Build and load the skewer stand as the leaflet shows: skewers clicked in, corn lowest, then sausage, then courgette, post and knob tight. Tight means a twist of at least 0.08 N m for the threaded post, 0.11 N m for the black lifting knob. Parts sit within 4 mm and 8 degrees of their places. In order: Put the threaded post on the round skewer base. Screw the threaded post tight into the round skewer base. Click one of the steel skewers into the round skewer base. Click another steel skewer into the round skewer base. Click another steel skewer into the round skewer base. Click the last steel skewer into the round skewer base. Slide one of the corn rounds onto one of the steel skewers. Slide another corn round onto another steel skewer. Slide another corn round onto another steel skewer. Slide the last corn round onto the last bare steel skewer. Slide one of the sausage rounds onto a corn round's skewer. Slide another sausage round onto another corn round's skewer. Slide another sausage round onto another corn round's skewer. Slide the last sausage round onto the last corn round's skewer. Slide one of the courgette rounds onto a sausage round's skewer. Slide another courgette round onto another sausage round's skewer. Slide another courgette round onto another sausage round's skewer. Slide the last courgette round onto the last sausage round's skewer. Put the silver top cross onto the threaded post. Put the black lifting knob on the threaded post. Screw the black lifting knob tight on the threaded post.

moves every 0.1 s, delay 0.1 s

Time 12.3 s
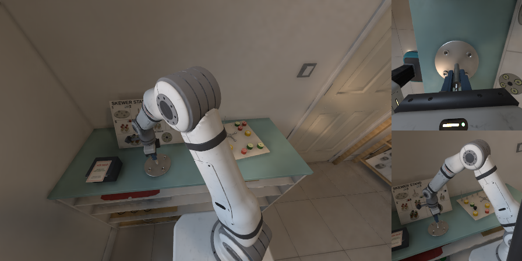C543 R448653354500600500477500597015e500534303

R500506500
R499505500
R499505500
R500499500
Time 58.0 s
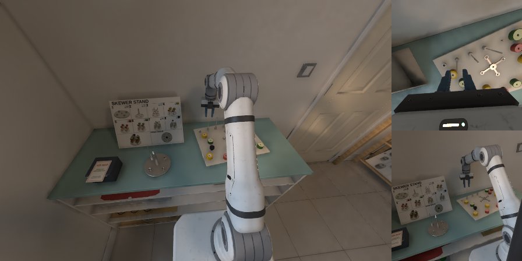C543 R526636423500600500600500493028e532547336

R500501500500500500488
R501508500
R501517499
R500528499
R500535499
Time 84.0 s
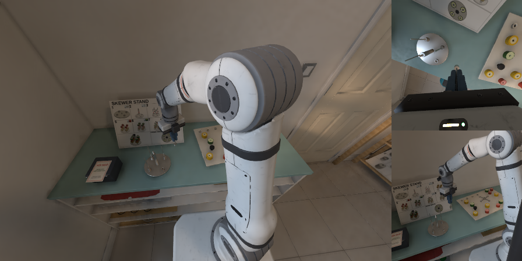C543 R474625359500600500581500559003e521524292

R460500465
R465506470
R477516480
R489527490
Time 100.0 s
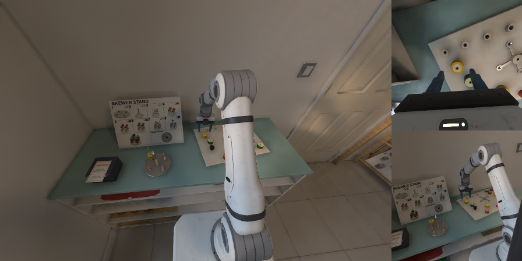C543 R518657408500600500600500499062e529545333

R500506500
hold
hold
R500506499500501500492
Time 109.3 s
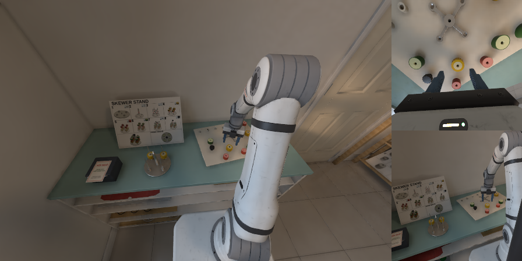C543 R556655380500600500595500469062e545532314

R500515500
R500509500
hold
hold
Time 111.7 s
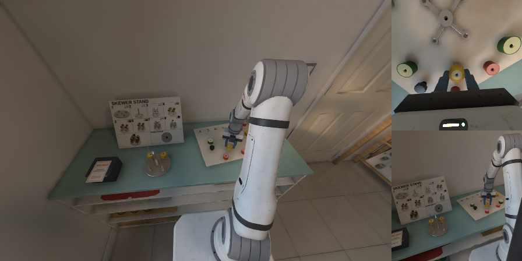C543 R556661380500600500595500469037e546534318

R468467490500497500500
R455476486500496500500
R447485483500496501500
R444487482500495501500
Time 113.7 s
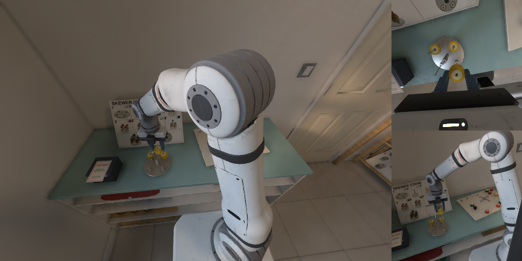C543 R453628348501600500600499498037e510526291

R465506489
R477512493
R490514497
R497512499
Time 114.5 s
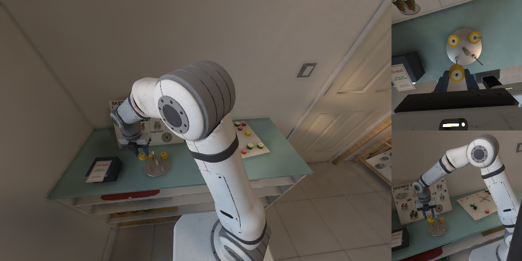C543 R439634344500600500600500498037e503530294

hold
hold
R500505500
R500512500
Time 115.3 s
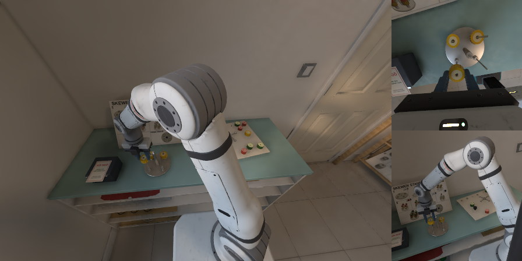C543 R439644344500600500600500498037e499532297

R500531500
R500530500
R500525500
R500520500
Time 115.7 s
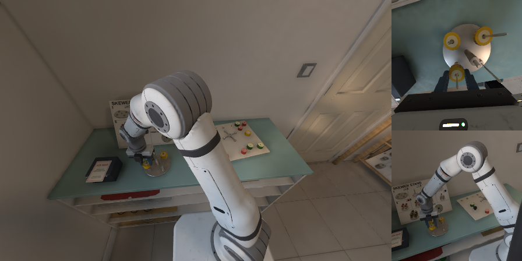C543 R439656343500600500600500498037e494536300

R500514500
R500509500
R500504500
hold
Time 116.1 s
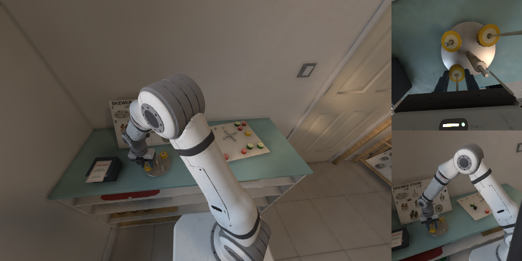C543 R439660344500600500600500498037e493537302

hold
R500500500
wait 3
R500500500500500500514
R500500500500500500513
hold
hold
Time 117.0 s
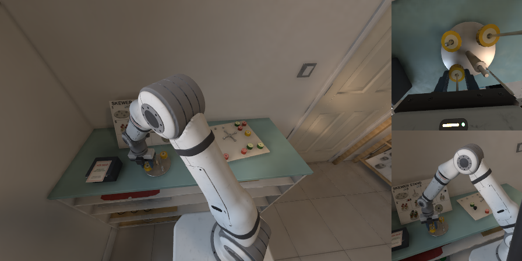C543 R439660344500600500600500498043e493537302

hold
hold
R500496500
R500486500
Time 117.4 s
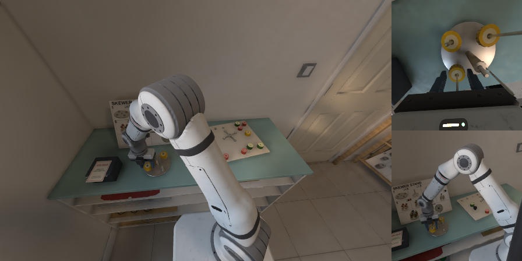C543 R439660344500600500600500498050e493537302

R500473500
R500457500
R502449500500501500500
R507451503500502500500
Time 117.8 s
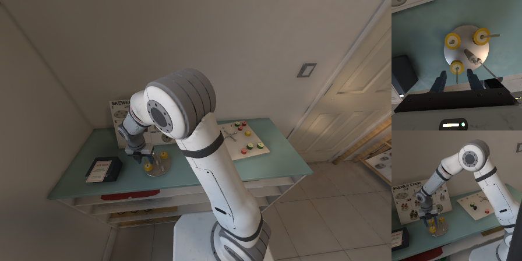C543 R439647344500600500600500498050e497534298

R516463508500503500512
R531480515500503500500
R545493521500504499500
R553501524500505499500
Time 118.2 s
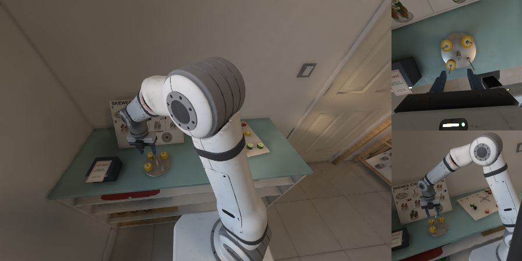C543 R451634349500600500600500493060e509528294

R555504524500506500500
R555505524500506500500
R556504524500506499500
R556504525500506499500
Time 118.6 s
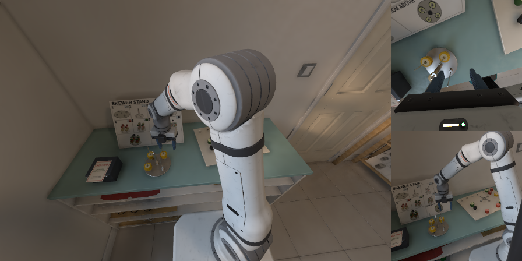C543 R470635358499600500599501486062e516526295

R556504524500506499500
R556503524500506500500
R555504523501507500500
R555504524501507499500
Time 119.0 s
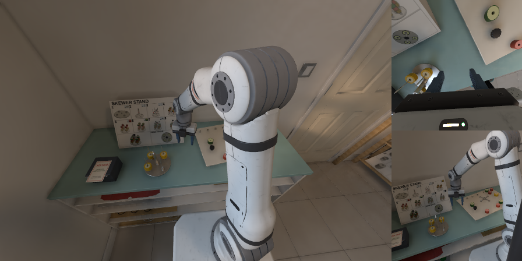C543 R495637368499600500597501476062e525525298

R555504525500507499500
R555504525500506499500
R556505525500507499500
R556505525501507499500
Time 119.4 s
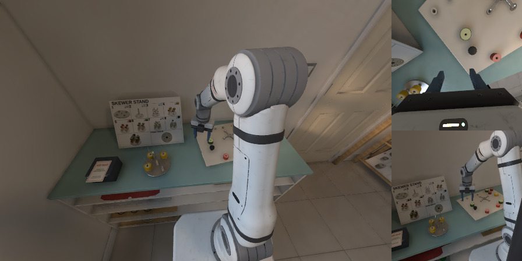C543 R515639377499600500595500469062e529526302

R556505526501506499500
R557505526500506499500
R556504527500506499500
R555504527500506500500
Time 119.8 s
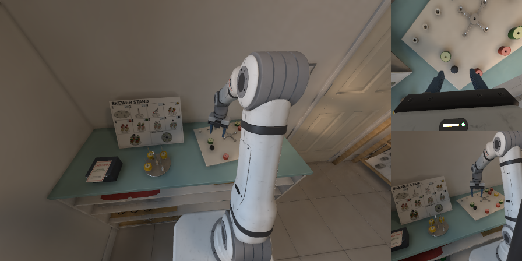C543 R540641388500600500591500459062e539530311

R554504526501506500500
R555504526501505499500
R555503525500504499500
R555504525500504499500
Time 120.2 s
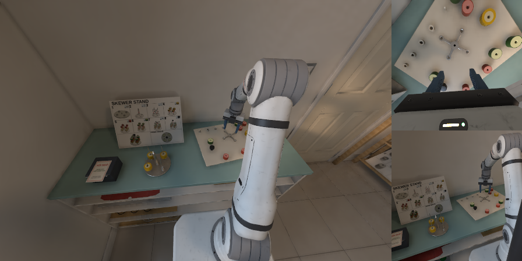C543 R562642399500600500588500453062e548536320

R556505525500504499500
R557506525
R554510523
R547520520501500500500
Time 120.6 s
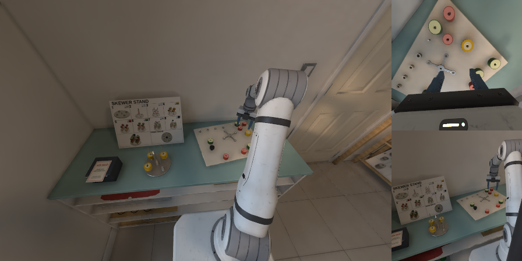C543 R585645408500600499586500450062e559545330

R535528515
R520530509
R508527504
R501520501
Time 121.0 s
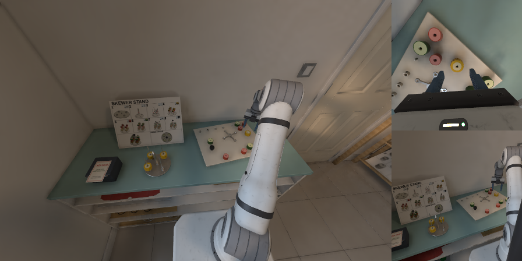C543 R595656413500600500586500450062e565553336

R500513500
R500506500
hold
R500500500
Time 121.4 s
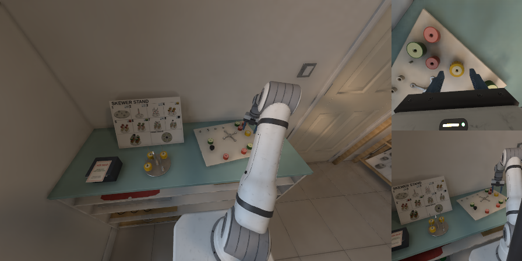C543 R595660413500600500586500450062e566555338

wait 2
R500506500500500500492
R500512500
R500514500
R501510500
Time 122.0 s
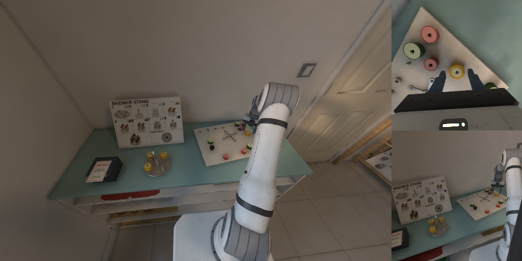C543 R595663413500600500586500450054e566556339

R501505500
hold
hold
R499500499500500500460
R499500499500500500460
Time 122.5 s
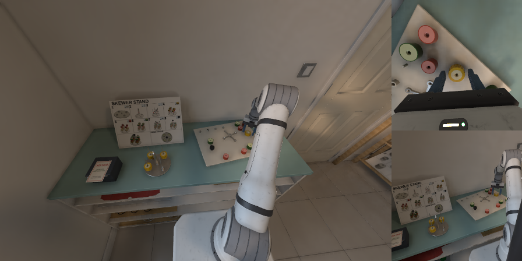C543 R595665413500600500586500450054e566557339

R500500500500500500460
R500500500500500500460
R500500500500500500460
R500500500500500500490
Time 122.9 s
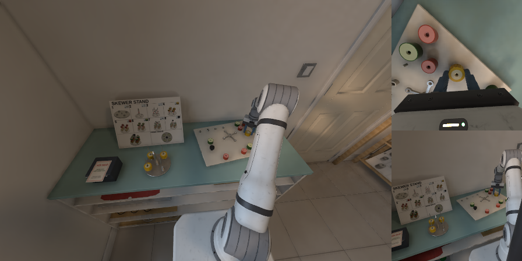C543 R595665413500600500586500450038e566557339

R500500500500500500490
R500500500500500500490
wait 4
R500488499
R499476499
R492463496500498500500
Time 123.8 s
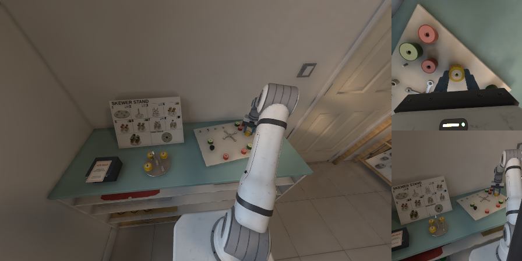C543 R595662412500600500586500450037e566555337

R481460491500495500500
R467467484500491500500
R455478477499489500500
R448487474499487500500
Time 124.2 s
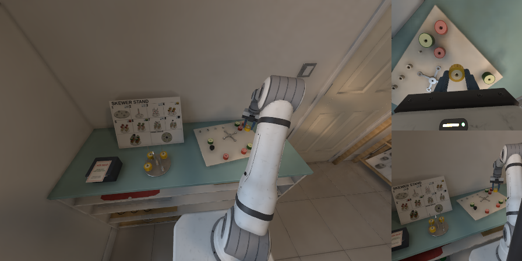C543 R586649408500600501590500457037e558544329

R446489473500486500500
R446489473500485501500
R446489473500484501500
R445490473499483500500
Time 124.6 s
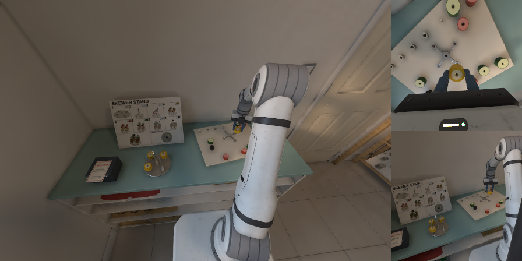C543 R564644397500600501597500476037e547535319

R445490472499483500500
R446490472499483501500
R447491473500482501500
R446491473500482501500
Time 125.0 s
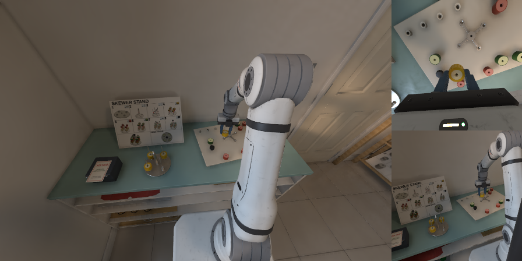C543 R542640386500600500600500500037e538528308

R446490473500482500500
R446490474499482500500
R446490474499483501500
R446491474499483501500
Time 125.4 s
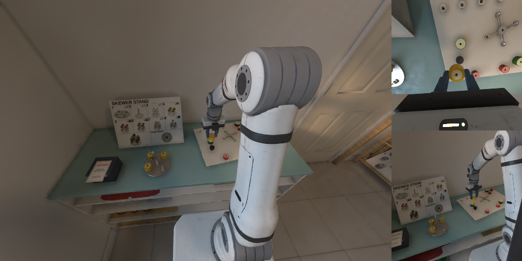C543 R520636376501600500597499525037e532525299

R446490473500484501500
R446490473500485500500
R445490473500486500500
R445490474499486501500
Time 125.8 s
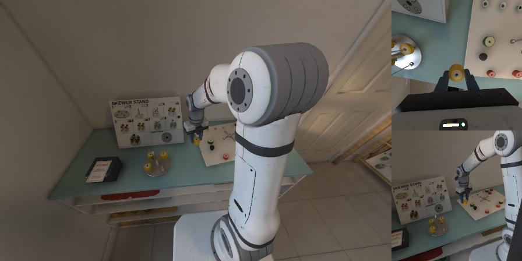C543 R499633365501600501589499545037e527523291

R445490474499488501500
R446490474499491501500
R446491473500494501500
R448494474
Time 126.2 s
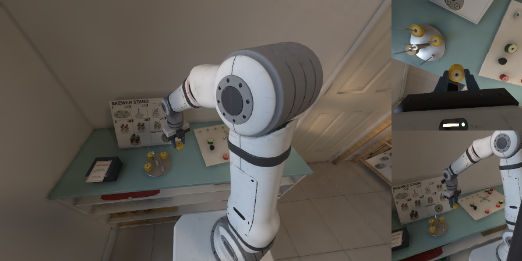C543 R477629354501600500581499559037e522523288

R451498477
R462506483
R475513489
R488516495
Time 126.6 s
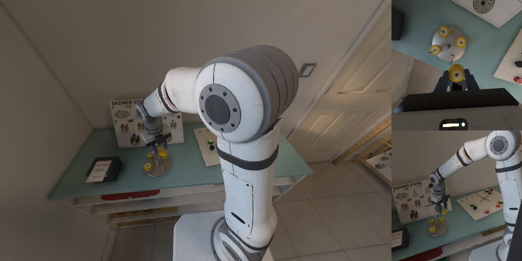C543 R460629345500600500580499560037e516524288

R496513499
R499507501
hold
R500500500
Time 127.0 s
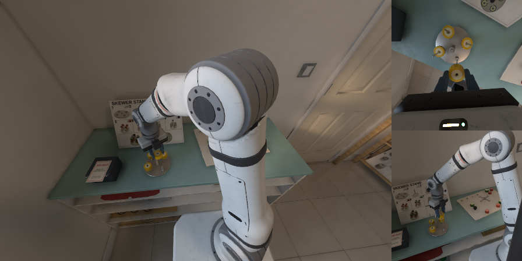C543 R458634344500600500580500560037e514525290

R500500500
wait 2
R500506500
R501512500
R501519500
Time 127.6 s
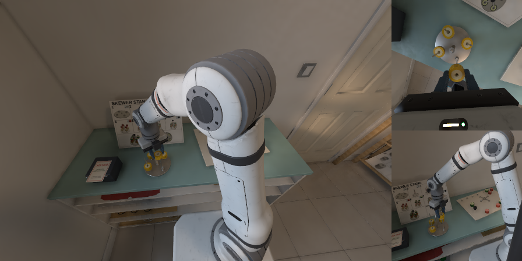C543 R458636344500600500580500560037e513526291

R500523500
R500528500
R500530500
R500531500
